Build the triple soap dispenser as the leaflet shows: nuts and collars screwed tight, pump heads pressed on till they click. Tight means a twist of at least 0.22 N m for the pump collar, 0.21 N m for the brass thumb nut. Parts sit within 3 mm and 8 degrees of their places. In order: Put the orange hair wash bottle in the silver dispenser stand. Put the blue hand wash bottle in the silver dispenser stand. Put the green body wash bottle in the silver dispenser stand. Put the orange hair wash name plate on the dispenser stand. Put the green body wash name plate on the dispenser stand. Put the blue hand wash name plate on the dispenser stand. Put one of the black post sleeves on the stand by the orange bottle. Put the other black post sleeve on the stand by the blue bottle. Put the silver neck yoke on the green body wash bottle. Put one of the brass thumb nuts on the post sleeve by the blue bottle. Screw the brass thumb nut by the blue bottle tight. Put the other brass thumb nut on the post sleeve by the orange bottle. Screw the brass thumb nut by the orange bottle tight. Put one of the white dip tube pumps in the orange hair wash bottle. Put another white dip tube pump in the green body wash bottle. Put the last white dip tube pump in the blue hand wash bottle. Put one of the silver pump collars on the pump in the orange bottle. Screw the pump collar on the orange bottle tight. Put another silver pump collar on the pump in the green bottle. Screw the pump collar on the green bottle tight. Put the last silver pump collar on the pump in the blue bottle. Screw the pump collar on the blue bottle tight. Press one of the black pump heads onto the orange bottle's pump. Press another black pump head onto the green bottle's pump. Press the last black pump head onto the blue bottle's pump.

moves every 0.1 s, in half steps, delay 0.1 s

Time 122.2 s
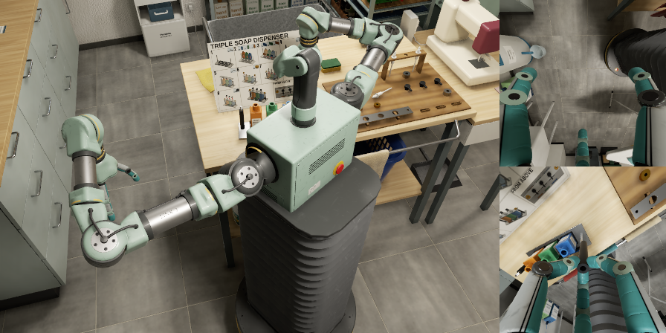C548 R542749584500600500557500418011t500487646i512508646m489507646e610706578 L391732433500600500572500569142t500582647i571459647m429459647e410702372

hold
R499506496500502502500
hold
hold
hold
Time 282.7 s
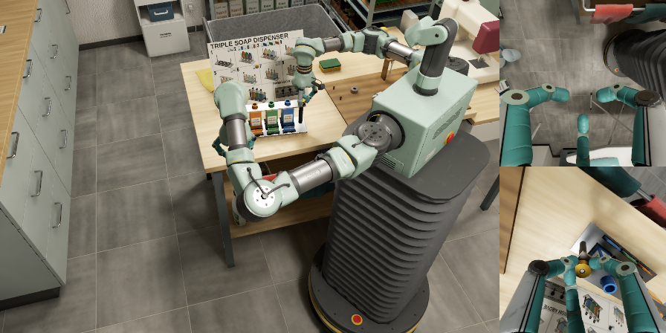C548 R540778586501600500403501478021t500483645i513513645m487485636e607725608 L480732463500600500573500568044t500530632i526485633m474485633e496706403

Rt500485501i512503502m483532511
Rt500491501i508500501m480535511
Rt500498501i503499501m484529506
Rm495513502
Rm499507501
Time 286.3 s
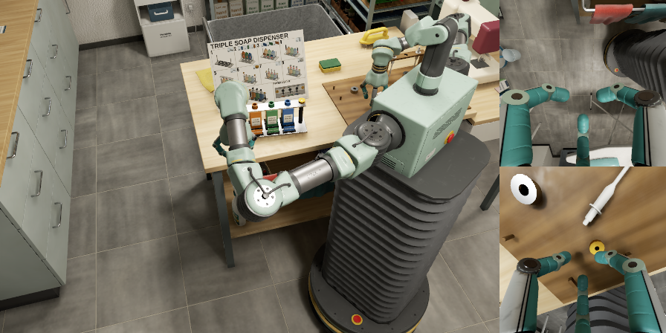C548 R619796608499600500575500433042t500471646i525515647m475514647e687718612 L480732464500600500573500568044t500530632i526485633m474485633e496706403

hold
hold
hold
hold
hold
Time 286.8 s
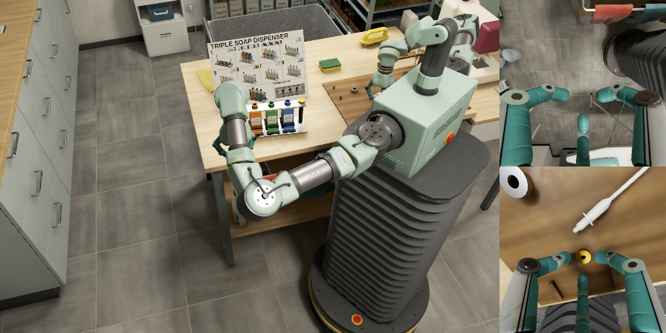C548 R625798609499600499584500446042t500471646i525515647m475514647e692717610 L480732464500600500573500568044t500530632i526485633m474485633e496706403

R504510499502500500500
R504522501
R506532501
R504534499
R504524499
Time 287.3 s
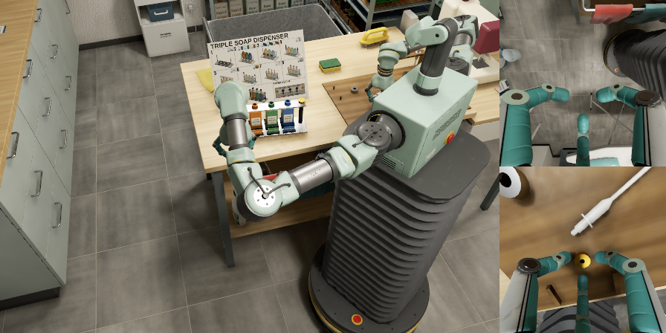C548 R625802609500600500584500446042t500471646i525515647m475514647e692719610 L480732464500600500573500568044t500530632i526485633m474485633e496706403

hold
hold
R502500498
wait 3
Rt500504500i496498500m504498500
R500498500t500512500i490494500m511494500
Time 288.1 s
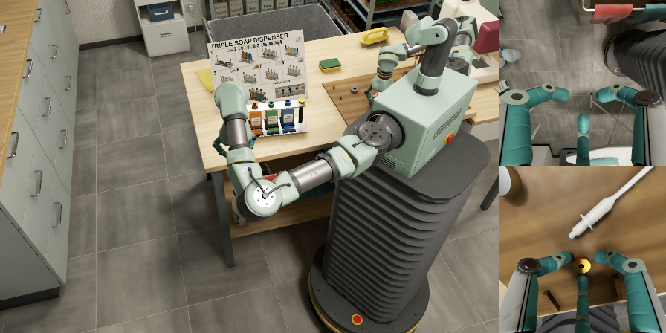C548 R625804609500600500584500446042t500471646i525515647m475514647e691720610 L480732464500600500573500568044t500530632i526485633m474485633e496706403

Ri490494500
Rt500504500i497498499m503498499
Rt500508496i488493494m512493494
R502496498t500520489i474485483m526485483
R502484498t500530481i464479471m537479470
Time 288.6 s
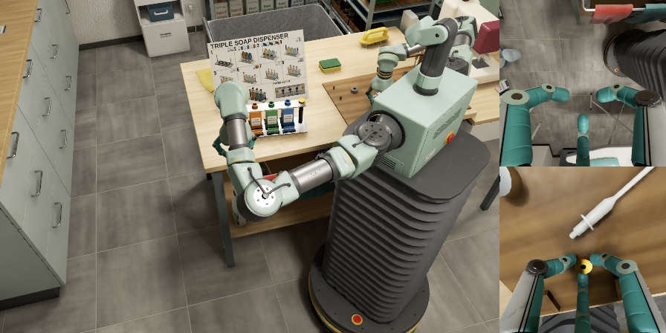C548 R625804609500600500584500446024t500481646i517510646m483510646e691720611 L480732464500600500573500568044t500530632i526485633m474485633e496706403

R502470498t500530480i464479469m537479468
R502460500t500529481i464481470
R502458500i464484472m536477468
R502468500t500526484i463491474m535474468
Rt500523485i463500477m531466466
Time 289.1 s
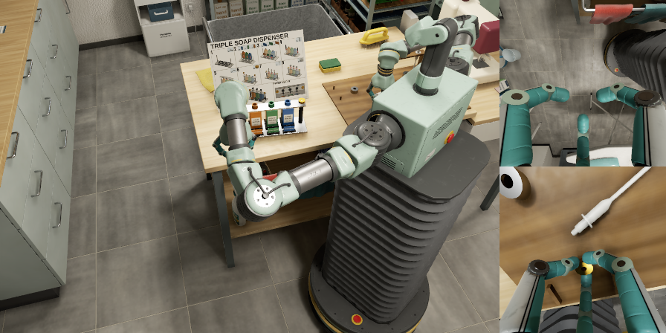C548 R625800609500600500584501446017t500487643i516496642m489517645e692718610 L480732464500600500573500568044t500530632i526485633m474485633e496706403

Ri463504478m526461466
Ri462506478m522459468
Rt501522485i461508478m521458468
Rt501523485i461509478m521457468
Rt501523485i460511478m520456467
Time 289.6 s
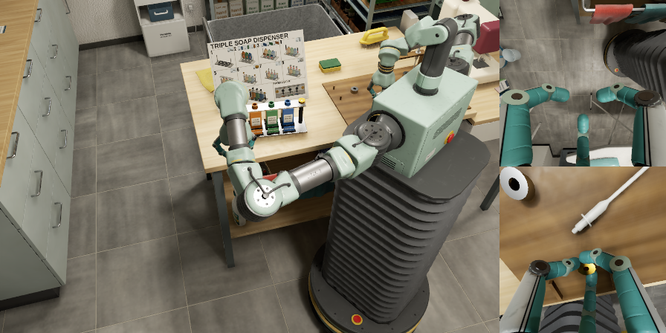C548 R625798609500600500584500446018t500488643i516494641m494521644e693717610 L480732464500600500573500568044t500530632i526485633m474485633e496706403

Rt501523484i460512478m520454466 B503506500
Rt502523484i459514478m519453466 B507517500
Rt502524484 B512530500
Rt502524484 B516541500
R487492492502500498500t502524484i459513478 B519550500
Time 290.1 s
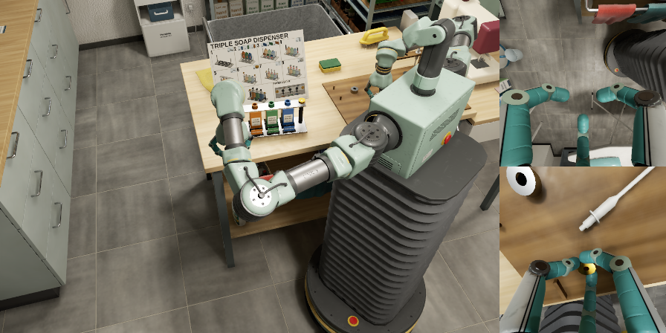C548 R620798608499600500584501446018t500487643i516494641m494521644e686718607 L475731462499600500573501568044t500530632i526485633m474485633e490706401

R493494495t502524484 B522556499
Rt502524484 B523559499
Rt502524484 B523558500
Rt502524484i458513477 B522555500
Rt502524484 B520550500
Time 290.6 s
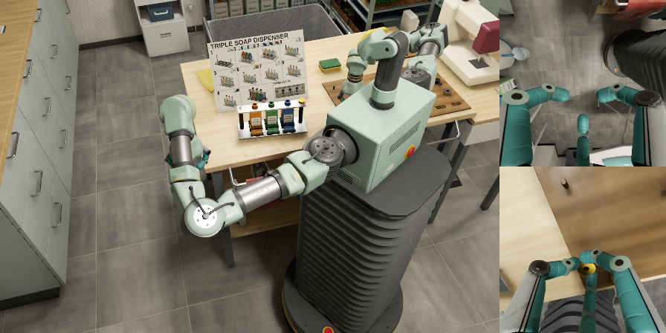C548 R589797595500600501584500446018t500487643i516494642m494521644e657717596 L443732449500600500573500568044t500530632i526485633m474485633e460706389

Rt503524484 B517543500
Rt503524484 B513533500
Rt503524483 B509522500
Rt503524483i458512476
Rt503524483
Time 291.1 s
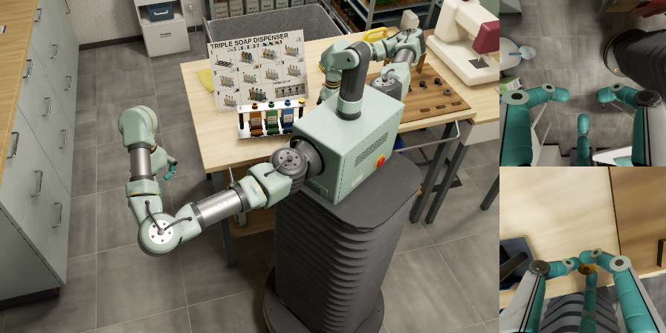C548 R568797586500600501584500446018t500487643i516494642m494521644e637717587 L422733441501600500573499568044t500530632i526485633m474485633e440706381

Rt503524483
Rt503524483
Rt503524484
Rt503524484i457512476
Rt503524483
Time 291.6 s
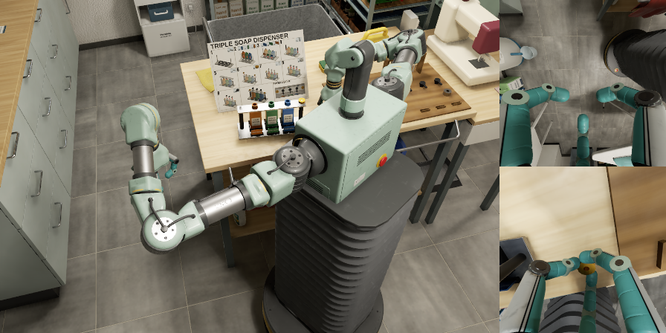C548 R569798587500600500584500446018t500487643i516494641m494521644e636717587 L424732442500600500573500568044t500530632i526485633m474485633e439706381

Rt503524483i457512475
Rt503524483
Rt504524484
Rt504524484
Rt504524484
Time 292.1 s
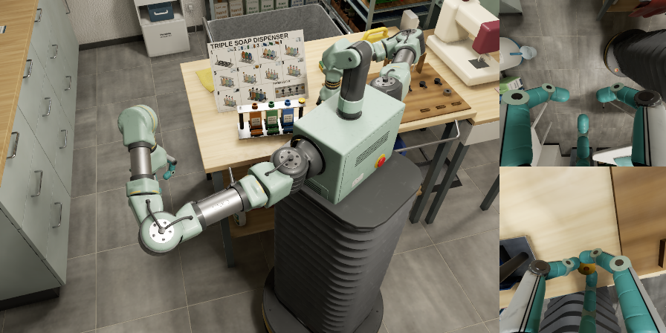C548 R569797587500600500584500446018t500487643i516494642m494521644e636717587 L423732441500600500573500568044t500530632i526485633m474485633e439706381

Rt504524483
Rt504524483i457511474
R494486499500494500500t504524483
R482466498500482500500t504524483
R463436497500468500500t504524483
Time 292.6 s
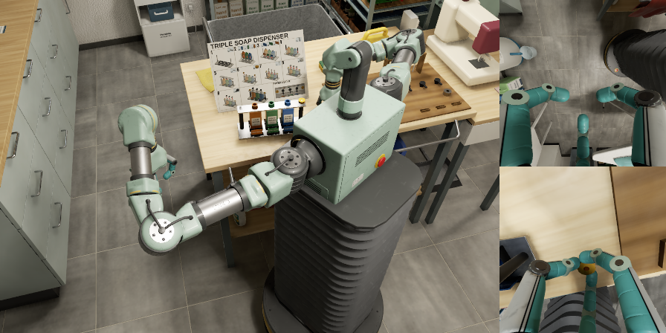C548 R568797587500600500584500446018t500487643i516494641m494521644e636717587 L423732441500600500573500568044t500530632i526485633m474485633e439706381

R449408494500454500500t504524483
R438390492500444500500t504524483
R434382490500438500500t504524483
R436394490500438500500t504524483
R443416493500446500500t504524483
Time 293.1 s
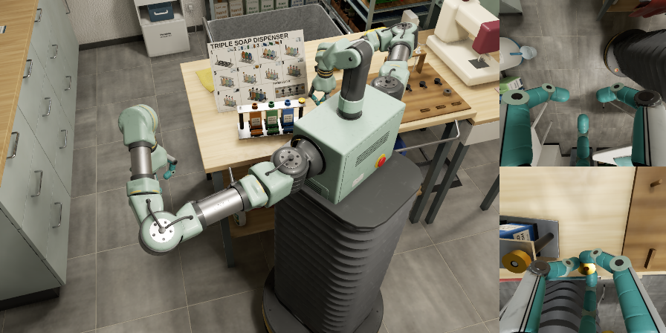C548 R559781586500600500596500473018t500487643i516494641m494521644e628712591 L423732441500600500573500568044t500530632i526485633m474485633e439706381

R447440495500452498500t504524483
R447456497500452500500t504524483
R433468496500442500500t504524483
R415474495500426500500t504524483
R394482491500412500500t504524483e385468517
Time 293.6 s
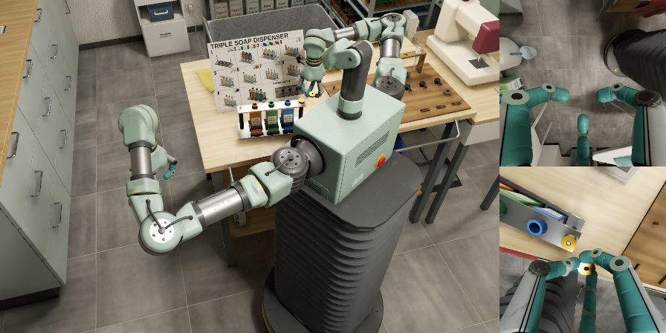C548 R547769585500600500600500509018t500487643i516494641m494521644e617705595 L423732441500600500573500568044t500530632i526485633m474485633e439706381

R384486489500402500500t504524483
R379492487500396500500t504524483
R377494487500394500500t504524483
R381498487500394500500t504524483
R384496489500394502500t504524483
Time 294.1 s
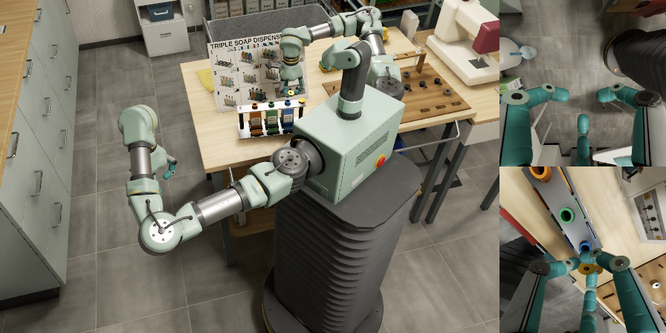C548 R525767584501600500574500567018t500487643i516494641m494521644e593700597 L423732441500600500573500568044t500530632i526485633m474485633e439706381

R384496489500392502500t504524483
R382496489500392502500t504524483
R379498487500392502500t504524483
R381498487500392500500t504524483
R383500487500394500500t504524483
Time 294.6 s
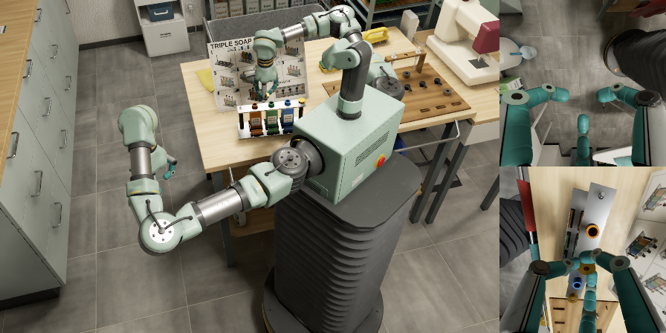C548 R501767582501600500511500599018t500488643i516494641m494521644e569696593 L423732441500600500573500568044t500530632i526485633m474485633e439706381

R386502490500396502500t504524484m519453467
R402510492500410502500t504524484
R427524497500430502500t504524484
R456528500500454502500t504524484
R480522501t504524483
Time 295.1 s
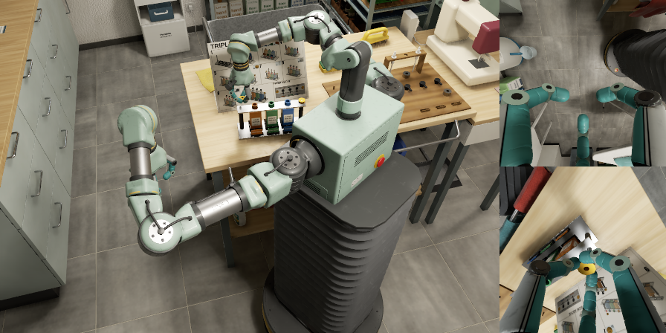C548 R479768580501600500448500586018t500488643i516494641m494521644e549696584 L423732441500600500573500568044t500530632i526485633m474485633e439706381

Rt504524483
Rt504524483
Rt504524484
Rt504524483i457512475
Rt504524483
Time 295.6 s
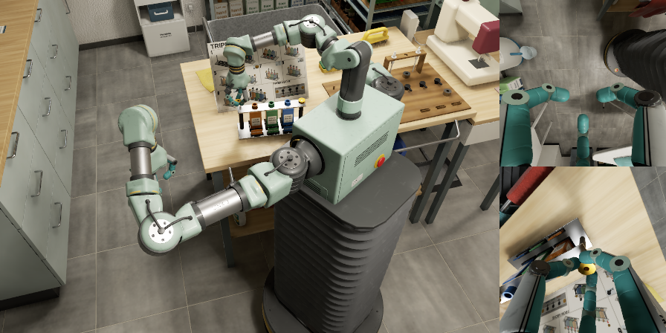C548 R476771580500600500439500580018t500488643i516493641m494521644e546698583 L423732441500600500573500568044t500530632i526485633m474485633e439706381

R506502499t504524483
R512510498t504524483
R516516498t504524483
R514518498t504524483
R510518499t504524483
R506516499t504524483
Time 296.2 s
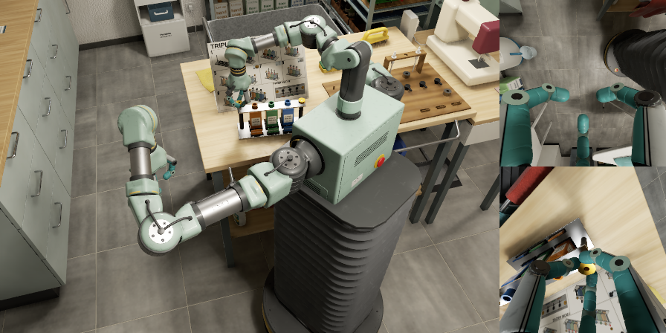C548 R477774580500600500439500580018t500488643i516493641m494521644e547700584 L423732441500600500573500568044t500530632i526485633m474485633e439706381

R504512499t504524483
Rt504523484
Rt504519488i467516484
Rt504518488i473499482m513455475
Rt504518488
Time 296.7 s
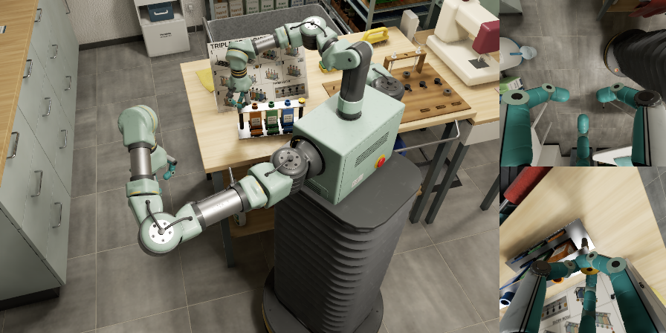C548 R478775580500600500440500580013t500491641i509491638m494520644e547701584 L423732441500600500573500568044t500530632i526485633m474485633e439706381

Rm524463470
Rt501519487i472500482m522458468
R506498499t501520487m521458468
R506484499t501520487m521458469
R506478499t501520486
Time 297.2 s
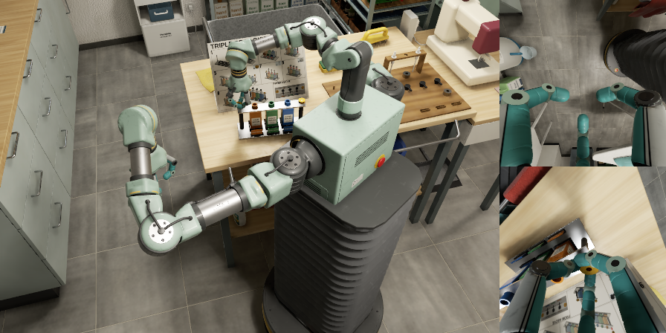C548 R478775580500600500440500580014t500490641i510489637m493518644e547701584 L423732441500600500573500568044t500530632i526485633m474485633e439706381

Rt501518488i474502485m518459472
R504484498t501514492i479505491m512463480
Rt501513493i481506492m511464482
Rt501516490i480506492
Rt500512494i479502491m523490485
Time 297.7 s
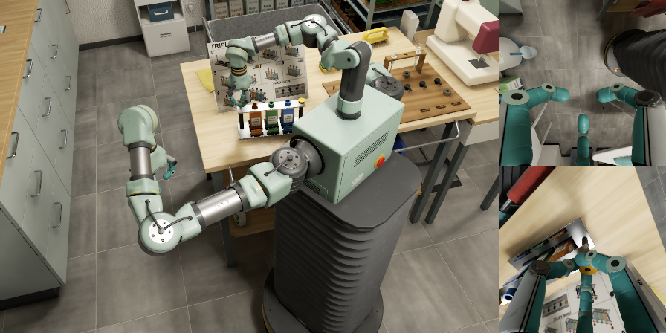C548 R478773580500600500440500580005t500492641i510492639m489502643e548699584 L423732441500600500573500568044t500530632i526485633m474485633e439706381

Rt500515492i476499487m525495485
Rt500492506i503514508m496510507
Rt500499501i492507501m506500499
Rt500492504i506509506m495506504
Ri504506503
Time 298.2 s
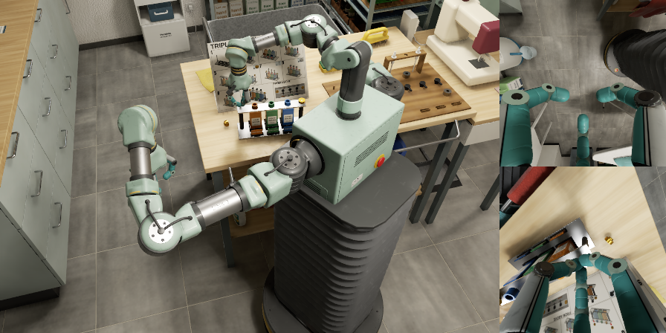C548 R478773580500600500440500580003t500490644i510500644m492503644e548699584 L423732441500600500573500568044t500530632i526485633m474485633e439706381

Ri505506503m494504503
Rt500498501
hold
R504490499i500501500
R504468501
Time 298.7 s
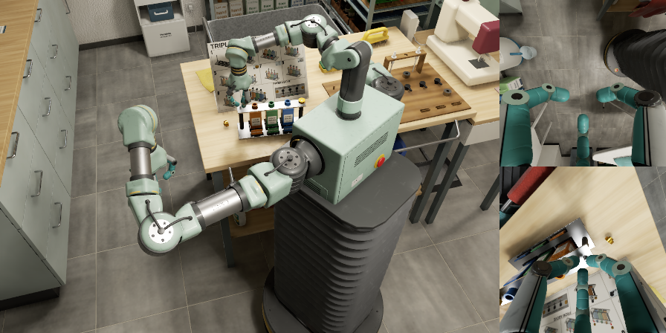C548 R478773580500600500440500580013t500485646i513507647m488507646e548699584 L423732441500600500573500568044t500530632i526485633m474485633e439706381

R504442501
R504426501
R502428500
R502450500
R502472500
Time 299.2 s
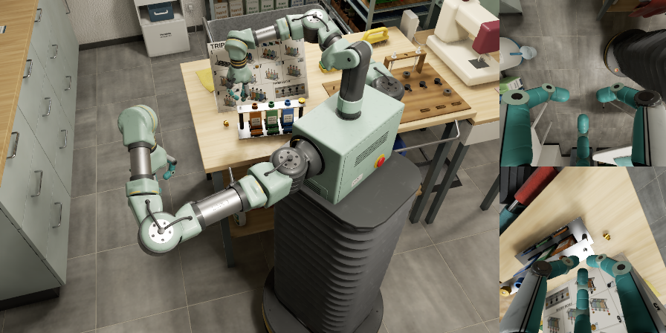C548 R478763580500600500440500580014t500485646i513507647m487507646e548693583 L423732441500600500573500568044t500530632i526485633m474485633e439706381

hold
hold
hold
hold
B501501500
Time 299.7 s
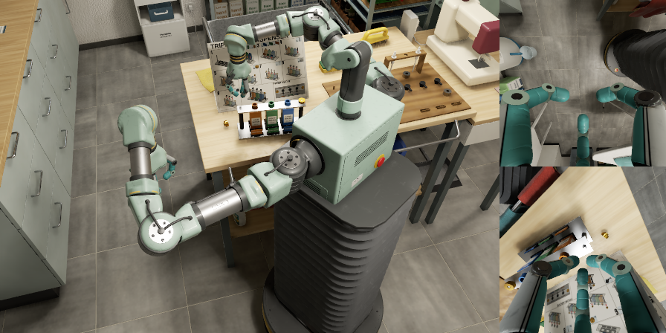C548 R478760580500600500440500580014t500485646i513507647m487507646e548691583 L423732441500600500573500568044t500530632i526485633m474485633e439706381

B505507500
B511516500
B519526501
B526536501
R489500495 B531544501
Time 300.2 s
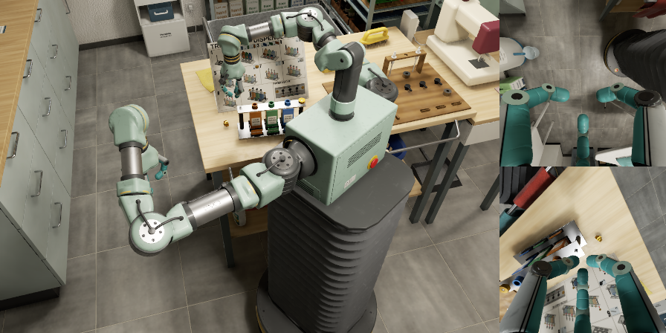C548 R469760579499600500439500580014t500485646i513507647m487507646e540691581 L415731440499600500573501568044t500530632i526485633m474485633e432706380

B535549501
B537552502
B537553501
B536551501
B535548501
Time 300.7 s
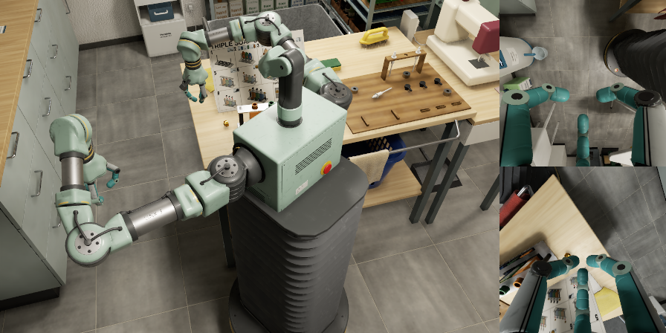C548 R434760573500600500439500579014t500485646i513507647m487507646e508691577 L380732434500600500573500569044t500530632i526485633m474485633e401706375

B531543501
B526536501
B519527501
B513518501
hold
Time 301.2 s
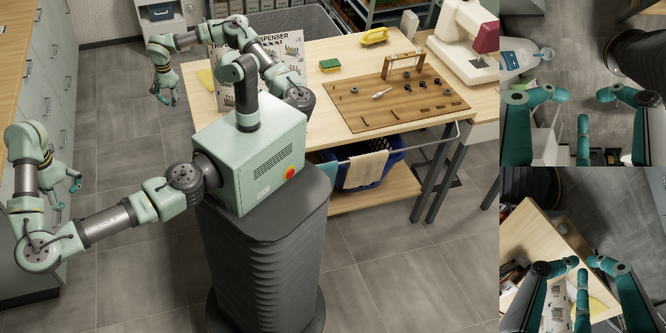C548 R410760570501600500439500579014t500485646i513507647m487507646e483691574 L356733430501600500572500569044t500530632i526485633m474485633e375706371

hold
hold
hold
hold
hold
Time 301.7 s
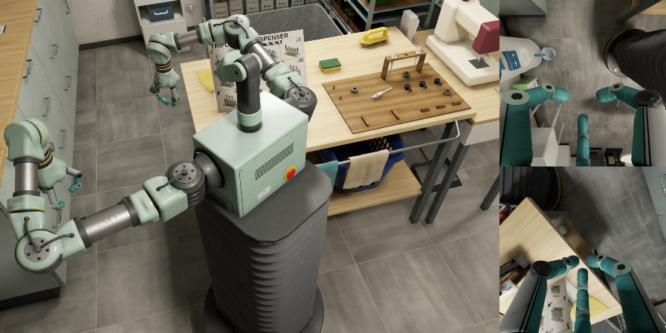C548 R411760570500600500439500579014t500485646i513507647m487507646e481691573 L357731430500600500572500569044t500530632i526485633m474485633e373706370

hold
hold
hold
hold
hold
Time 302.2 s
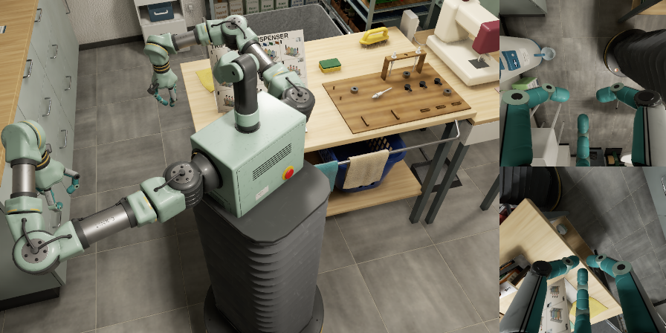C548 R409760569500600500439500579014t500485646i513507647m487507646e480691573 L356732430500600500572500569044t500530632i526485633m474485633e373706370

hold
hold
hold
Rt500495499i496498500m504498500
hold
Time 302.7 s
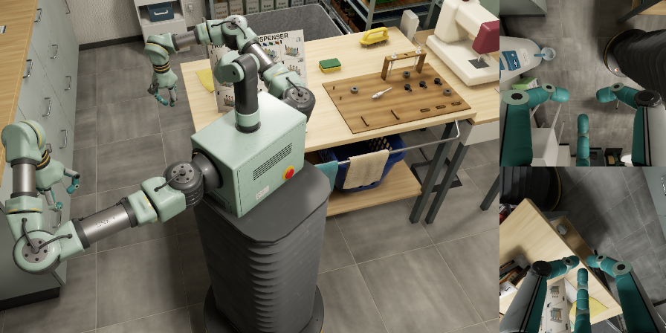C548 R409760569500600500439500579014t500485646i513507647m487507646e480691573 L356732430500600500572500569044t500530632i526485633m474485633e373706370

Rt500495499
Rt500492501i496498500m504498500
Rt500491501
Rt500491501m502499500
Rt500491501
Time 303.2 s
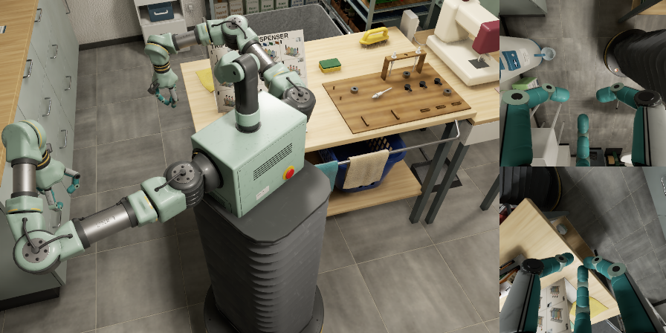C548 R409760570500600500439500579013t500474646i508505647m493504647e480691573 L356732430500600500572500569044t500530632i526485633m474485633e373706370

Rt500491501
Rt500491501
Rt500491500
Rt500491500
Rt500492500
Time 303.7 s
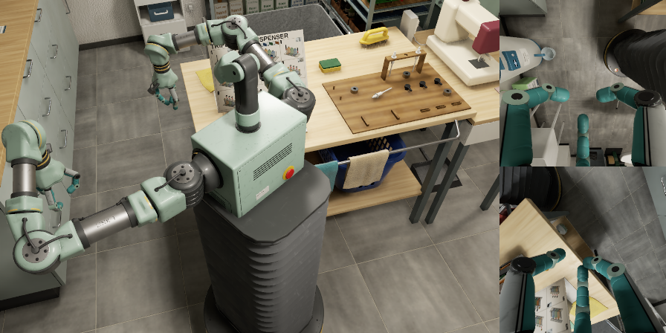C548 R409760570500600500439500579022t500460647i508505647m493504647e480691573 L356732430500600500572500569044t500530632i526485633m474485633e373706370

Rt500492499
hold
R508498501
R528500513498502502500
R554502525495502505500
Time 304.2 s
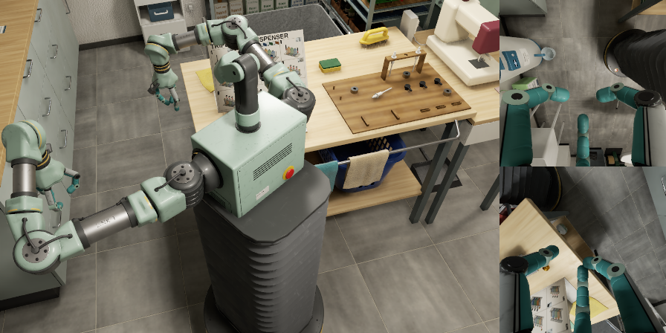C548 R410760570500600500439500579028t500451646i508505647m493504647e480691573 L356732430500600500572500569044t500530632i526485633m474485633e373706370

R584504542493504507500
R605506551489506507500
R620508557489508509500
R627508560487508510500
R627510564487508510500
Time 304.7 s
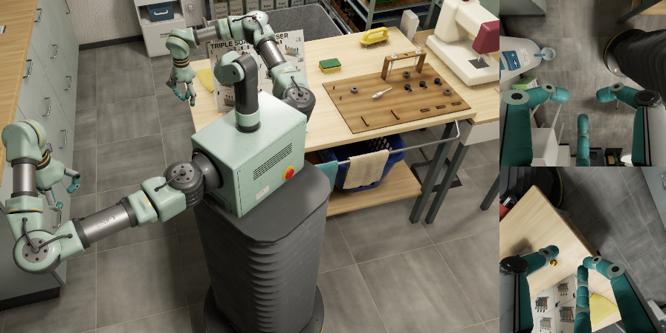C548 R426762578495600495442501581028t500451646i508505647m493504647e497692582 L356732430500600500572500569044t500530632i526485633m474485633e373706370

R623510567487506508500
R619508565489506507500
R619508561489506507500
R612520554489506507500
R601536546489506507500
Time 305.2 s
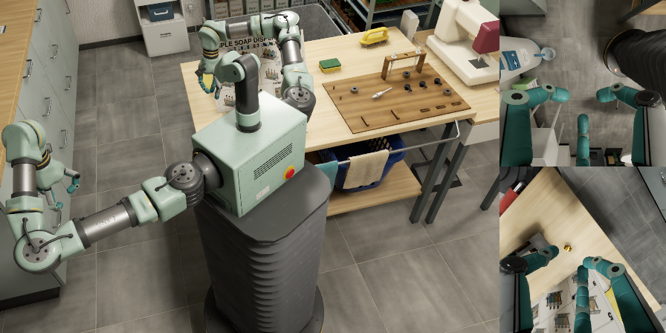C548 R450764591489599487445505583028t500451646i508505647m493504647e524697587 L356732430500600500572500569044t500530632i526485633m474485633e373706370

R570560529
R540576513
R514582500
R501574496
R498552496
